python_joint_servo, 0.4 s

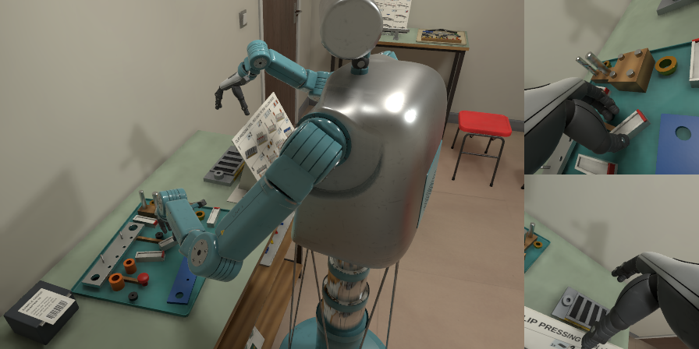R joints 58 32 -41 111 36 -102 46, 515 -180 323, 0 0 -100, 100 0 0, 96, tips 15 -12 123, 21 106 124, 4 106 125. L joints 32 31 -44 84 32 -52 15, 522 192 51, 0 0 -100, -93 36 0, 36, tips 15 -21 125, 24 -72 125, 6 -72 125. Torso joints 425. Base. Camera -214 831 898, 43 -70 -57, -86 -50 -3
right.servo_j([1.005, 0.559, -0.713, 1.943, 0.634, -1.772, 0.809])
right.gripper.move(0.096)
right.move_thumb(0.015, -0.012, 0.123)
right.move_index(0.021, 0.106, 0.124)
right.move_middle(0.004, 0.106, 0.125)
left.servo_j([0.558, 0.536, -0.770, 1.465, 0.560, -0.902, 0.266])
left.gripper.move(0.036)
left.move_thumb(0.015, -0.021, 0.125)
left.move_index(0.024, -0.072, 0.125)
left.move_middle(0.006, -0.072, 0.125)
torso.move(0.425)
base.move(0.000, 0.000, 0.000)

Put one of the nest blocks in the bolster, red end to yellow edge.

left.servo_j([0.556, 0.514, -0.776, 1.405, 0.557, -0.858, 0.247])
left.move_thumb(0.016, -0.021, 0.124)
